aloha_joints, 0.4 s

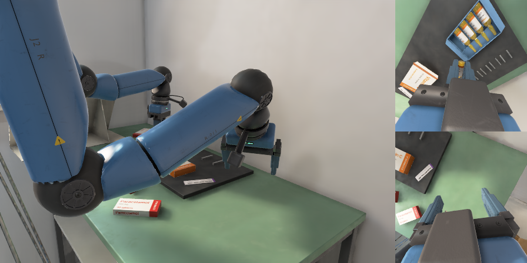R joints 10 3 114 23 -92 -40, 528 -209 145, 44 31 -84, 57 -82 0, 94. L joints 10 33 63 -1 -100 112, 605 314 74, -7 1 -100, 84 54 -6, 15. Torso joints 721. Base. Camera 27 -622 405, 61 74 -28, 77 -63 2
[0.176, 0.580, 1.091, -0.021, -1.742, 1.963, 0.16, 0.180, 0.047, 1.987, 0.400, -1.605, -0.690, 1.00, 0.721, 0.000, 0.000, 0.000]

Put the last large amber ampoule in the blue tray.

[0.201, 0.563, 1.115, -0.034, -1.820, 2.538, 0.14, 0.180, 0.046, 1.987, 0.400, -1.605, -0.690, 1.00, 0.721, 0.000, 0.000, 0.000]
